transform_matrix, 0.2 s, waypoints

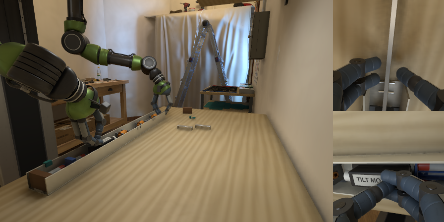R 414 -110 49, 0 30 -95, 0 -95 -30, 0, tips 0 0 142, 12 -1 144, -12 -1 144. L 407 361 30, 0 0 -100, 100 1 0, 19, tips 0 19 145, 12 -18 146, -12 -18 147. Base. Camera 781 -494 246, -37 90 -22, 93 38 0
right matrix: 1.000 0.000 -0.002 0.414 0.000 -0.955 0.297 -0.110 -0.002 -0.297 -0.955 0.049; gripper: 0.000; thumb: 0.000 0.000 0.142; index: 0.012 -0.001 0.144; middle: -0.012 -0.001 0.144
left matrix: -0.010 1.000 -0.004 0.407 1.000 0.010 0.004 0.361 0.004 -0.004 -1.000 0.030; gripper: 0.019; thumb: 0.000 0.019 0.145; index: 0.012 -0.018 0.146; middle: -0.012 -0.018 0.147
base: 0.000 0.000 0.000

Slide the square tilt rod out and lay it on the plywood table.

right matrix: 1.000 -0.003 -0.006 0.414 -0.001 -0.957 0.290 -0.109 -0.007 -0.290 -0.957 0.040; thumb: 0.000 0.018 0.131; index: 0.012 -0.014 0.137; middle: -0.012 -0.015 0.137
left matrix: -0.010 1.000 0.000 0.408 1.000 0.010 -0.002 0.360 -0.002 0.000 -1.000 0.030
